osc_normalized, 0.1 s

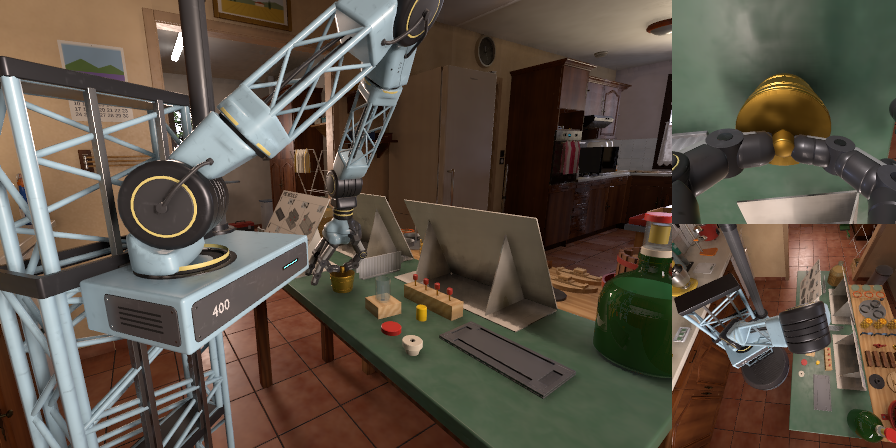R 152 495 862, -9 11 -99, -76 -65 0, 10, tips 0 -19 157, 30 95 176, 0 15 159, -30 98 175. Base. Camera 493 -394 1210, -36 91 -21, 93 36 -3

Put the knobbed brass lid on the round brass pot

[0.000, 0.004, -0.015, 0.000, 0.000, 0.000, 1.00, 0.000, -0.038, 0.025, 0.000, 0.000, 0.000, 0.000, 0.059, 0.045, 0.000, 0.000, 0.000, 0.000, 0.000, 0.000]
